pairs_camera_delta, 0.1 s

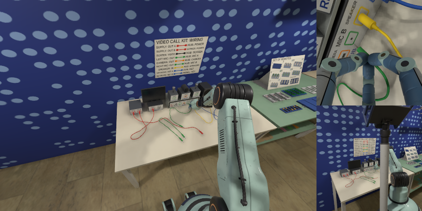R 303 4 981, -14 10 98, 16 98 -8, 1, tips 0 -11 146, 8 2 143, -7 3 143. Base. Head -14 44. Camera 731, 0 -72 -69

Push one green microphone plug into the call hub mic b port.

position x=-1 y=-3 z=+6 rotation rx=+0.5 ry=+0.0 rz=+0.0 grip=-1 thumb thumb_x=+0 thumb_y=+1 thumb_z=+0 index index_x=-9 index_y=-2 index_z=-5 middle middle_x=+9 middle_y=-2 middle_z=-5 | base forward=+0 left=+0 turn_left=+0.0
